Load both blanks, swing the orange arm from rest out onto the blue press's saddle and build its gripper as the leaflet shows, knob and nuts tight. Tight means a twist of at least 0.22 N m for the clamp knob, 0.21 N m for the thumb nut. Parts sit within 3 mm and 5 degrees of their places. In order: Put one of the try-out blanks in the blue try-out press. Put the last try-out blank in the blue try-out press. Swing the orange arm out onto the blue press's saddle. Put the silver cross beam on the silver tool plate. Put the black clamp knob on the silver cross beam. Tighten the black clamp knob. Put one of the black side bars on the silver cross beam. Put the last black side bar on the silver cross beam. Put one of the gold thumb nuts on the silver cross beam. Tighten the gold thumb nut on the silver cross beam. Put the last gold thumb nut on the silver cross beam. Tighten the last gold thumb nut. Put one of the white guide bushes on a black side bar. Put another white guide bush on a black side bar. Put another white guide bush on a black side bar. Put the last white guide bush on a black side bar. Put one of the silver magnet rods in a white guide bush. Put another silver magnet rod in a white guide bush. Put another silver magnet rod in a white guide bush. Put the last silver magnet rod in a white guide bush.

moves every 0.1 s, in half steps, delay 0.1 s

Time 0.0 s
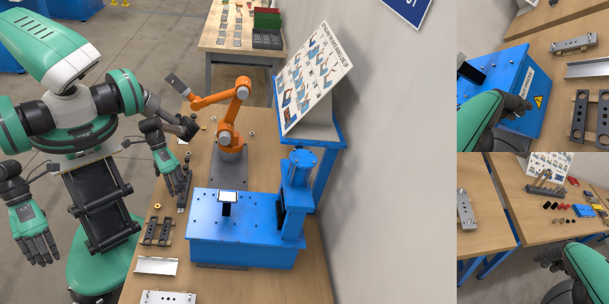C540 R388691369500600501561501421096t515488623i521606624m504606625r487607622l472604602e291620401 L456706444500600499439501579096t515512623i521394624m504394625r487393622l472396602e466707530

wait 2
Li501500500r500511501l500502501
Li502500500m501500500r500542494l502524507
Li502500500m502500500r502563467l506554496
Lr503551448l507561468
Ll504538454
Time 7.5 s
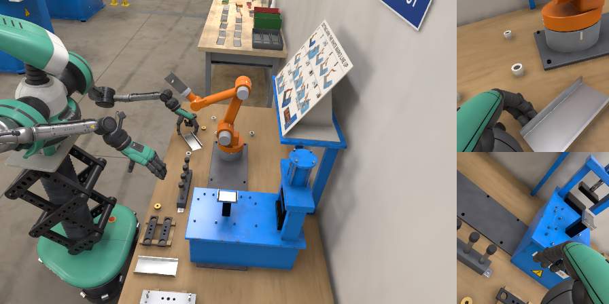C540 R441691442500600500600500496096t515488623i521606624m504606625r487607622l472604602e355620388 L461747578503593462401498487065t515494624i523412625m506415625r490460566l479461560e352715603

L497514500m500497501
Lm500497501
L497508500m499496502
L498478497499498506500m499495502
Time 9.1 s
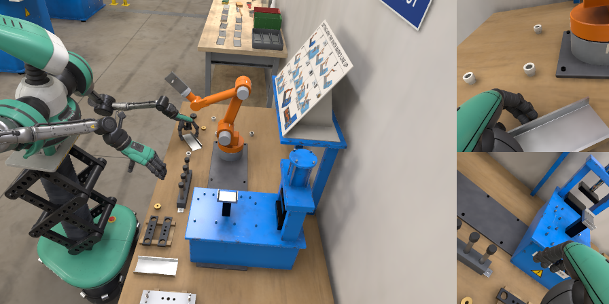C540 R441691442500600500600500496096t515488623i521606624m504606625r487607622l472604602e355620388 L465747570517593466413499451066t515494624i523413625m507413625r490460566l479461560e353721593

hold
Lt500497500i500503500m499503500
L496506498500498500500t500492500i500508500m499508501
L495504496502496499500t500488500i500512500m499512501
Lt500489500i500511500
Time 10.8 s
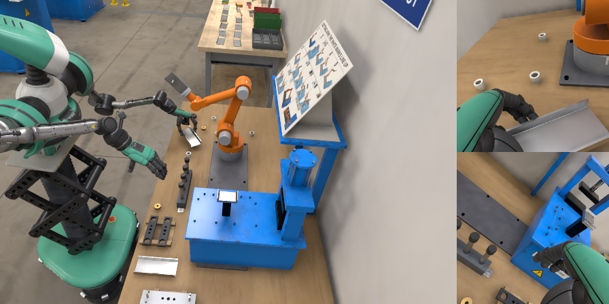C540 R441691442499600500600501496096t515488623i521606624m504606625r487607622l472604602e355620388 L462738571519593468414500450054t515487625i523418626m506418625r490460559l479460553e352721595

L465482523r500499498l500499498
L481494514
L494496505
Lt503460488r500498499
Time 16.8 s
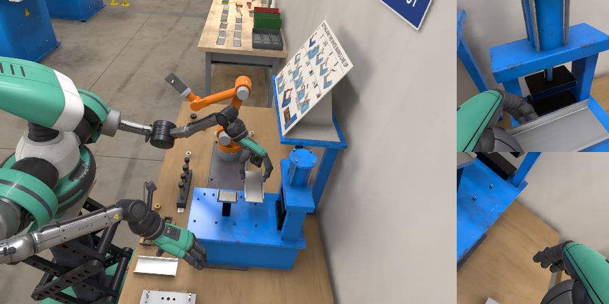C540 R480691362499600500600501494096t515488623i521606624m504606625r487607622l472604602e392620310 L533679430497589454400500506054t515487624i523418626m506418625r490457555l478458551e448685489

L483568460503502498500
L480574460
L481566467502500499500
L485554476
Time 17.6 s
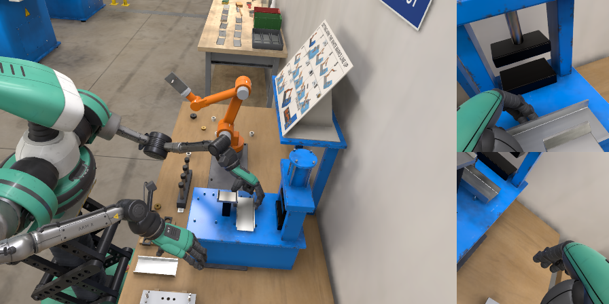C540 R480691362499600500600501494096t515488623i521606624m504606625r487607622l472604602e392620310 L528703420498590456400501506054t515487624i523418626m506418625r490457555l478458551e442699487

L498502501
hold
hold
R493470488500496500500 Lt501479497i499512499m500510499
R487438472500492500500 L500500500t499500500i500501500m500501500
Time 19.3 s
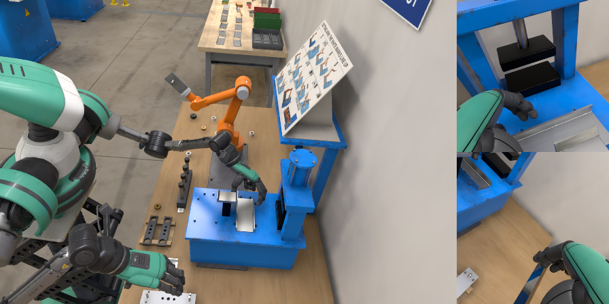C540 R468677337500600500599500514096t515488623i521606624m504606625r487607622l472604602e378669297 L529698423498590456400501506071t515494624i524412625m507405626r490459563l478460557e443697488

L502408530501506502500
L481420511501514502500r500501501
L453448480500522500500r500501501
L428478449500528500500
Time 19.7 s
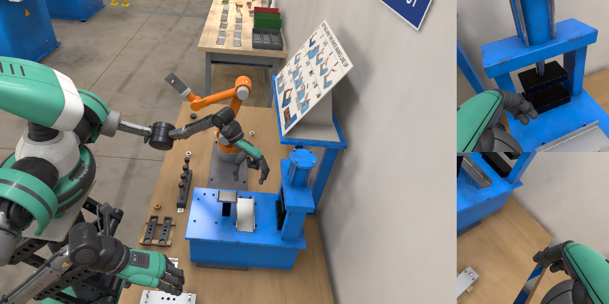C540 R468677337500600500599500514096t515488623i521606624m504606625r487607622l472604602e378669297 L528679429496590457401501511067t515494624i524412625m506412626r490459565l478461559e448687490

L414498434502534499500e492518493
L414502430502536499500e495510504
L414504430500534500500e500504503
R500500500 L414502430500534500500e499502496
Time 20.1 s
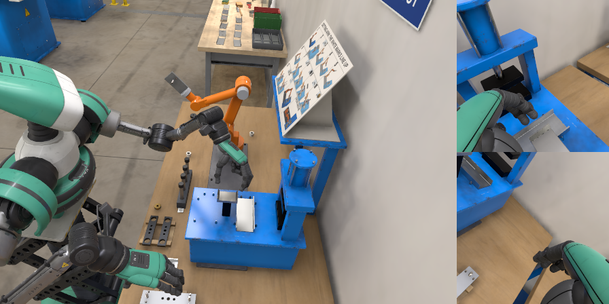C540 R467677337500600500599500514096t515488623i521606624m504606625r487607622l472604602e378668297 L513676418488590459405502531067t515494624i524412625m506412626r490460566l478461559e447689489

L412502428500536500500e502496493
L412500428500536500500e506490491
L412502428500534500500e508486491
L414502427500534500500e511476492
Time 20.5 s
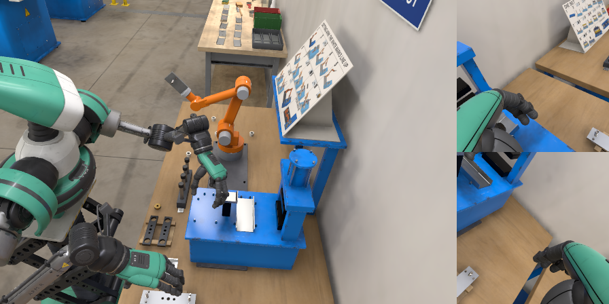C540 R467678337500600500599500514096t515488623i521606624m504606625r487607622l472604602e378669297 L492677401478591465418502557067t515494624i524412625m506412626r490460566l478461559e447689488

L414504430500536500500e511474487
L415506431500536500500l500500501e510474483
L422518438500536500500e505490474
L432532448500538500500e499510468
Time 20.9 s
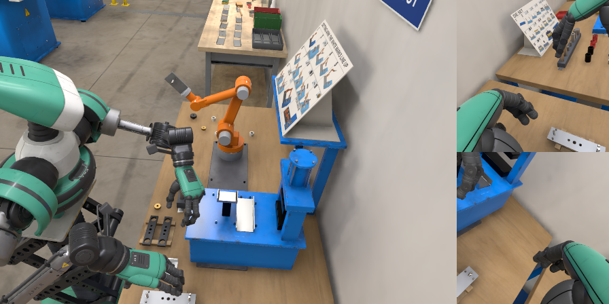C540 R467677337500600500599500514096t515488623i521606624m504606625r487607622l472604602e378669297 L472678386470592473436502577067t515494624i524412625m506412626r490460566l478461559e450683485

L444548461500538500500
L459562475500538500500
L474578492500538500500
L486592505500538500500
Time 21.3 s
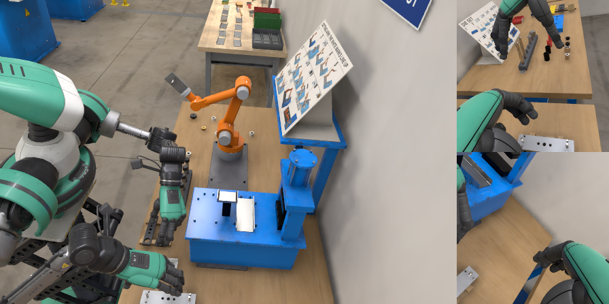C540 R467678336500600500599500514096t515488623i521606624m504606625r487607622l472604602e378669297 L460688378464592483460501592067t515494624i524412625m506412626r490460566l478461560e448687479

L497602517502536499500
L507606522500534497500
L509606526499534498500
L509606526500532500500
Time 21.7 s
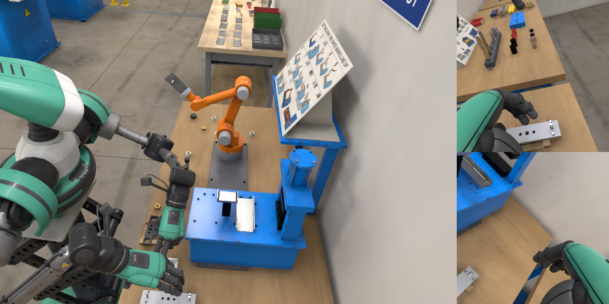C540 R467678337500600500599500514096t515488623i521606624m504606625r487607622l472604602e378669297 L459710381462592494487501599067t515494624i524412625m506412626r490460566l478461560e444695480

L507594520502524499500
L504574512502514499500
L501560512503506500500
L500554510l501500500
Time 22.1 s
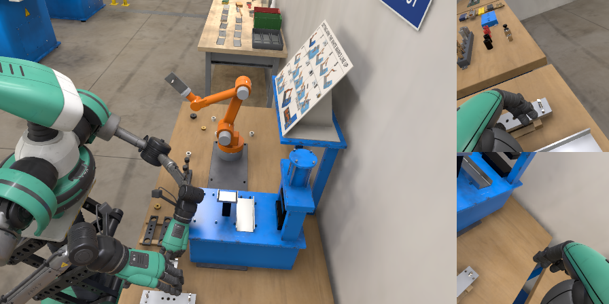C540 R467677337500600500599500514096t515488623i521606624m504606625r487607622l472604602e378669297 L461725384466594501506501600067t515494624i524413625m506412626r490460566l478461560e442699479

hold
hold
hold
hold
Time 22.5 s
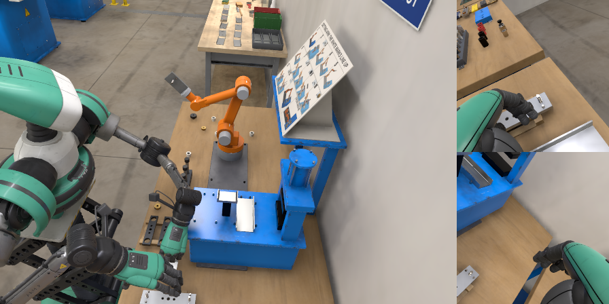C540 R467678336500600500599500514096t515488623i521606624m504606625r487607622l472604602e378669297 L461728384471596504508498600067t515494624i524413625m506412626r490460566l478461560e442699478

hold
R510498503
R511498505
R510500503
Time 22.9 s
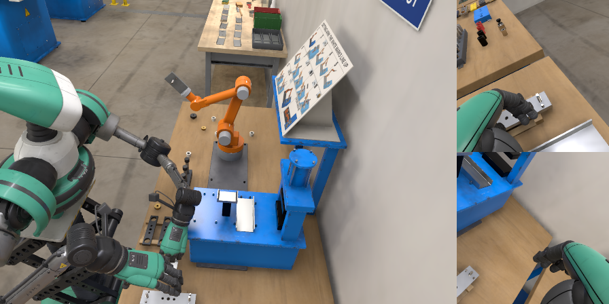C540 R467677336500600500599500514096t515488623i521606624m504606625r487607622l472604602e378668297 L461728384472596505509497600067t515494624i524413625m506412626r490460566l478461560e442699478

hold
hold
L499542516495492524500
L500566520494492529500
L501598524492490533500
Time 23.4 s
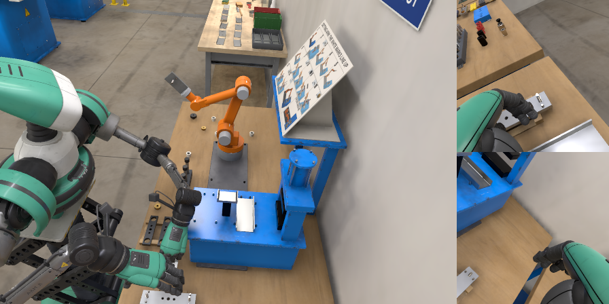C540 R467677337500600500599500514096t515488623i521606624m504606625r487607622l472604602e378667297 L461728384471596505509497600067t515494624i524413625m506412626r490460566l477461560e442699478

L506502501497500502500
hold
hold
hold
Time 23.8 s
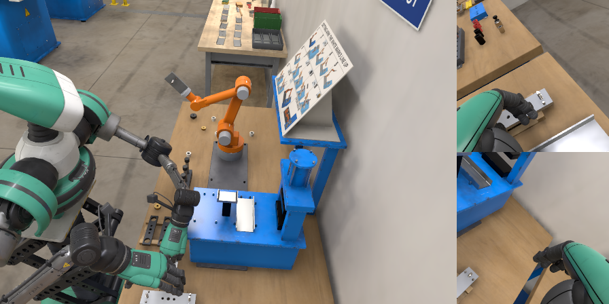C540 R468678337500600500599500514096t515488623i521606624m504606625r487607622l472604602e378667297 L462728384475597507510495599067t515494624i524413625m506412626r490460566l478461560e443698478

hold
R491496482503510498500t500502501i500498501m500497500r500497500l500498501 L482474499
R482494461505522496500t500508501i500492501m500492500r500492500l500494503 L462444496
R474492447508530497500t500511501i500489501m500488500r500488500l500492504 L458418494
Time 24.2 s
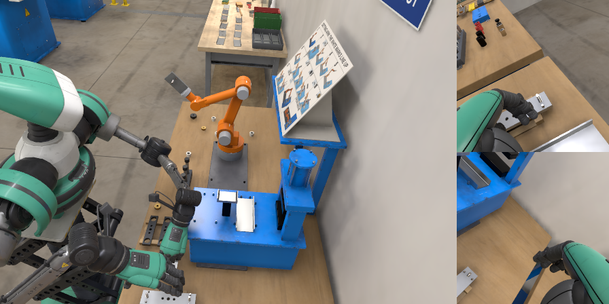C540 R467677335501600501599499511096t515488623i521605624m504606625r487606622l472604603e378670297 L460726383472596506510497599067t515494624i524413625m506412626r490460566l479461560e443698478

R469488441509534496500t500512500i500487500m500488500r500488500 L460406497
R466488440509536496500t500511500i500490500m500489500r500489500l500496502 L467402509500494500500
R469490444508534497500t500511501i500495501m500497500r500494500l501494503 L478412531502488499500
R476492453505528496500t500503500i500499500m500499500r500499500l501494502 L499438563503480498500
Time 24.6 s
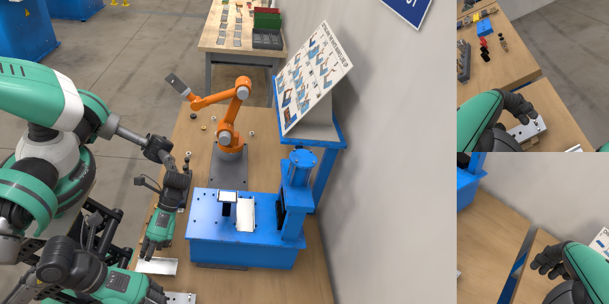C540 R462675323506600507599495487074t515502624i521590625m504591625r488591622l472596606e377685301 L452707383472596504507498600067t515494624i524413625m506412626r490460566l479461560e445694479

R484494467503520498500t500505500i500498500m500499500r500499500 L514464589505472496500
R491498484t501515499i500492500m500495500 L523476602504466495500
Rt500499500i500499500m500497500 L524480604504466495500
Rl499503499 L523482602504466495500e475488595
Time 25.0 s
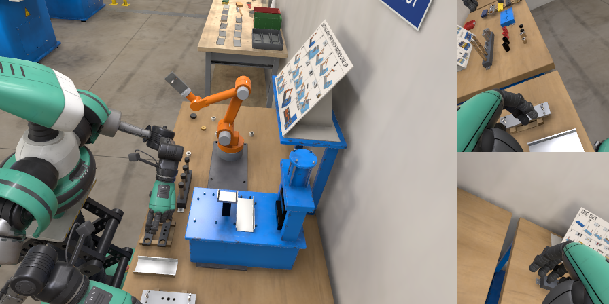C540 R458673316509599509596494472061t515511624i521586626m504589625r488589622l474587610e376690303 L454697400475597500487496599067t515494624i524413625m506412626r490460566l479461560e444693494

L523482602505466494500
L523480602505466494500
L523480602505466496500
L523482602505466496500
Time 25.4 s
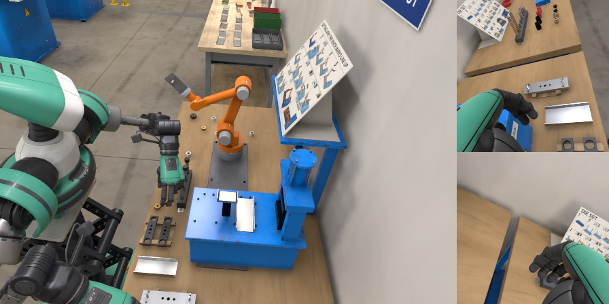C540 R458673316509599509596494472065t515507625i521587626m504587625r488588622l473587610e376689303 L459693422480598496462496592067t515494624i524413625m506412626r490460566l479461560e437690514

L524482604505468494500
L524480604505468494500
L523480602505466494500
L523482602505466494500
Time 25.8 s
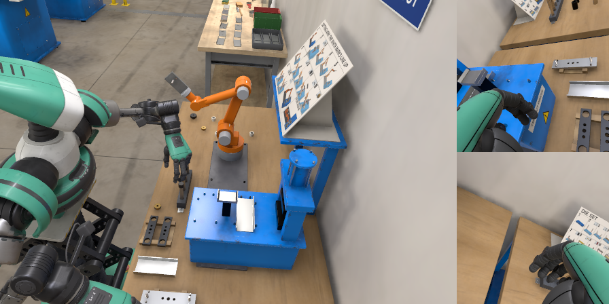C540 R458673316509599509596494472066t515507625i521587626m504587625r488588622l473587610e376689303 L464689444485599494440496580067t515494624i524413625m506412626r490460566l479461560e426685531

L523480602504466495500
L523480602504466495500
L523480602505466494500
L523480602505466494500
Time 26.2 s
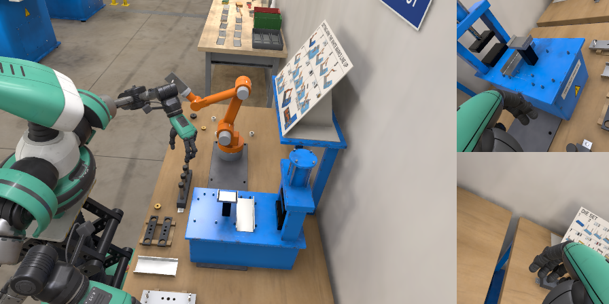C540 R458673316509599509596494472066t515507625i521587626m504587625r488588622l473587610e376689303 L469684467491599494421497561067t515494624i524413625m506412626r490460566l479461560e410676545

L522482598504466495500
L518482586504472495500e402360522
L517482574505476494500e418370503
L516484570504476495500
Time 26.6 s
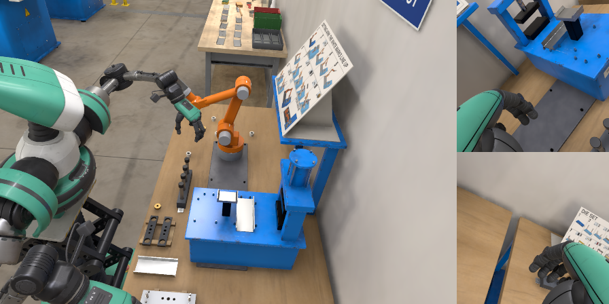C540 R458673316509599509596494472066t515507625i521587626m504587625r488588622l473587610e376689303 L474681487497600495409499541067t515494624i524413625m506412626r490460566l479461560e390654553

L513488562502478496500
L511490549502482496500
L505496526
hold
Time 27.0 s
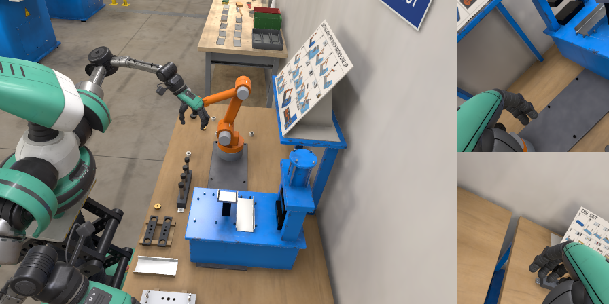C540 R458673316509599509596494472066t515507625i521587626m504587625r488588622l473587610e376689303 L477678500501600497403502525067t515494624i524413625m506412626r490460566l479461560e380641551

hold
hold
hold
hold
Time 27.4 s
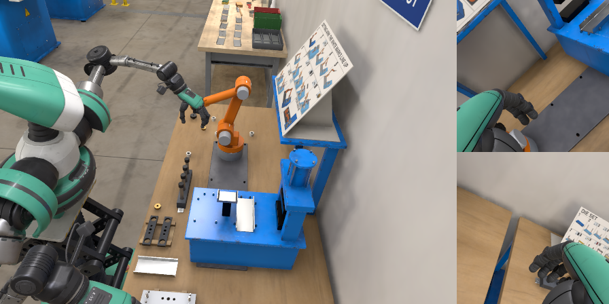C540 R458673316509599509596494472066t515507625i521587626m504587625r488588622l473587610e376689303 L477678502501600497403502525067t515494624i524413625m506412626r490460566l479461560e380640551

R496498498
R495500496
R496500498
hold
hold
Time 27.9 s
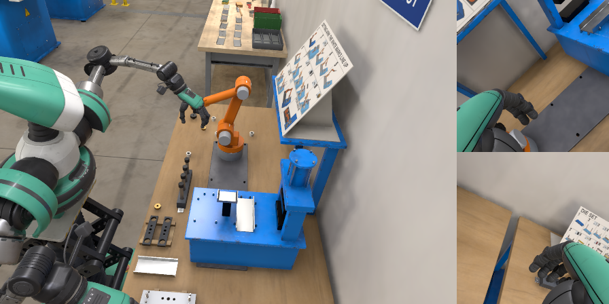C540 R457673315509599509596494472066t515507625i521587626m504587625r488588622l473587610e375690303 L477678502501600497403502525067t515494624i524413625m506412626r490460566l479461560e380640551

hold
Rt500499500i500502500
Rt500494500i501506500m500504500r500492499l499501500
Rt500488500i501509501m501510501r500471489l502481500
Rt500484499i502515499m502516500r502455466l506457485
Rt500487498i502510499m502515499r503462452l506454460
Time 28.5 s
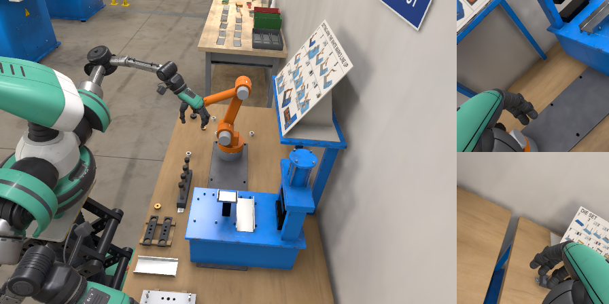C540 R457673315509599509596494472082t515498625i522596626m505594626r487568616l475575611e375690303 L477678502501600497403502525067t515494624i524413625m506412626r490460566l479461560e380640551

Ri502508498r502482461l502475452
Rm501504500l501495467
Ri500502499l500501489
Rr500500498l501500498
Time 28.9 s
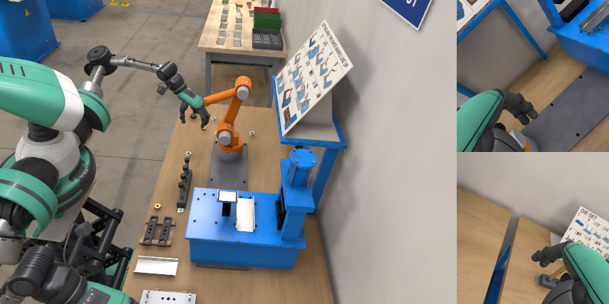C540 R457673315509599509596494472096t515488623i524606624m506606625r490540570l479538562e375690303 L477678502501600497403502525067t515494624i524413625m506412626r490460566l479461560e380640551

Rr500500498l500500498
Rr500500498l501500498 B500501499
Rr500500498l500500499 B498506494
Rr500500498l500501499 B495513488
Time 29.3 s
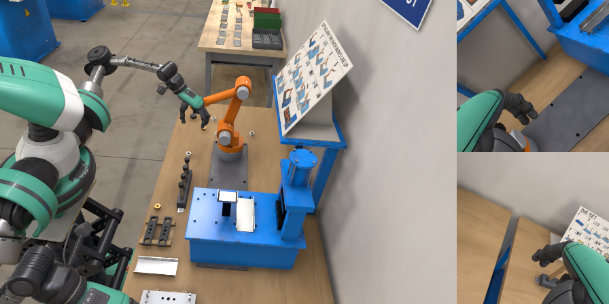C540 R457674315509599509596494472096t515488623i524606624m507606626r490540568l479538560e375690303 L477678501501600497403501525067t515494624i524413625m506412626r490460566l479461560e380640551

B492521481
Rr500501499 B490527475
B489533470
B487538466
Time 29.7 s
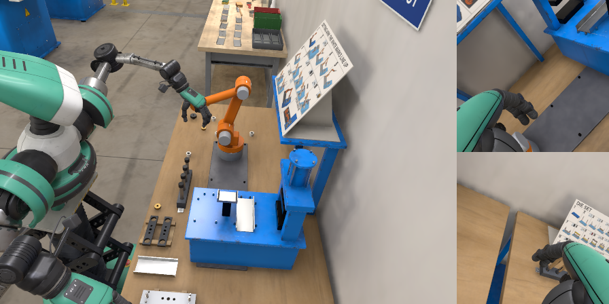C540 R446673320509599509594494466096t515488623i524606624m507606626r490540566l479539560e366690311 L479678504501600497405502531067t515494624i524413625m506412626r490460566l479461560e384640559

B486543461
B485545458
B484547457
B484548457
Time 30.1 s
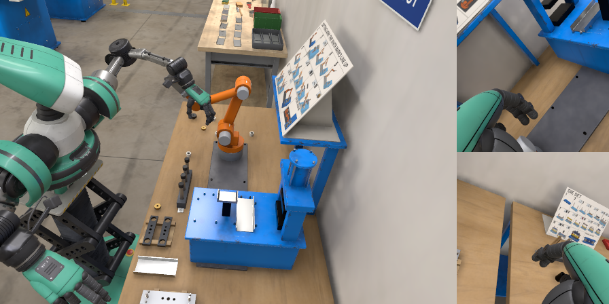C540 R429673331510599507589494455096t515488623i524606624m507606626r490540566l479539560e349690331 L483678510500600497409501542067t515494624i524413625m506412626r490460566l479461560e395640574

B485547458
R503500500 B485545460
B486542462
B487537466
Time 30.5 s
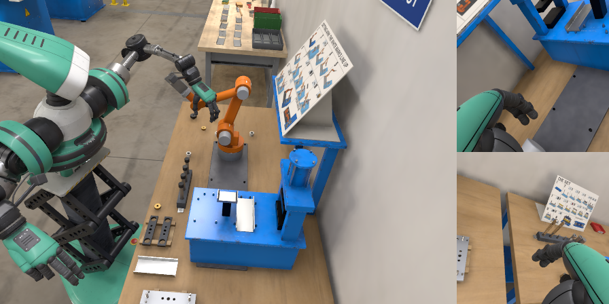C540 R414673343511599506584494445096t515488623i524606624m507606626r490540566l479539560e332690355 L487678515500600497415502552067t515494624i524413625m506412626r490460566l479461560e408640590

L500498497 B489532471
B491526476
B493519482
B496511489
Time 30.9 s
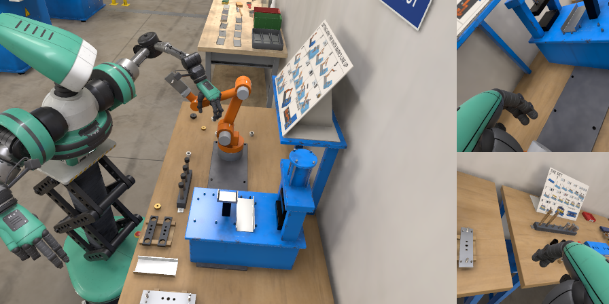C540 R401673355511599505578494437096t515488623i524606624m507606626r490540566l479539560e322690373 L491678519500600497420502560067t515494624i524413625m506412626r490460566l479461560e420641600

hold
hold
hold
hold
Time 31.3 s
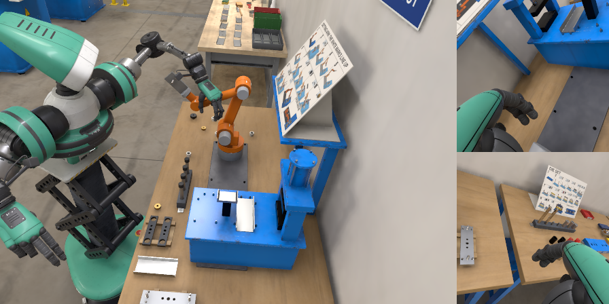C540 R400674355511599505577494436096t515488623i524606624m507606626r490540566l479539560e320690376 L492678518500600497421501561067t515494624i524413625m506412626r490460566l479461560e422641602

hold
hold
hold
hold
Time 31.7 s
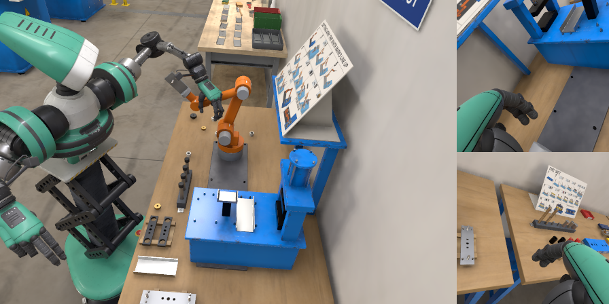C540 R400673356511599505577494436096t515488623i524606624m507606626r490540566l479539560e320690376 L492678519500600497421502561067t515494624i524413625m506412626r490460566l479461560e422641602

hold
R532518496502512496500t500509502i500492502m500497500
R564536493504524495500t500515502i500487502m500491500
R581550495505530494500t500517501i500485501m500489500
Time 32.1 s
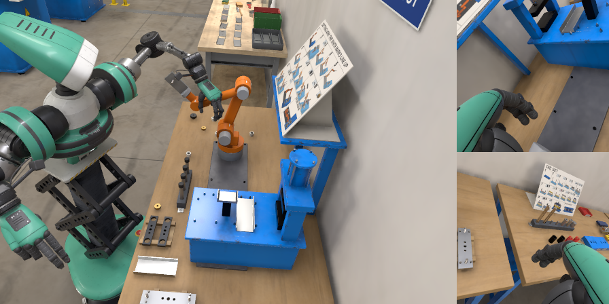C540 R404676355513599505573494432096t515492624i524601625m507605626r490540566l479539560e320689376 L491678518500600497421502561067t515494624i524413625m506412626r490460566l479461560e422640602

R586558502506534491500i500489500m500489500
R583564511506536488500t500503500i500498500m500489500
R577568523506536488500t500501500i500498500m500495500e523466481
R568572535506536488500m500495500e539496486
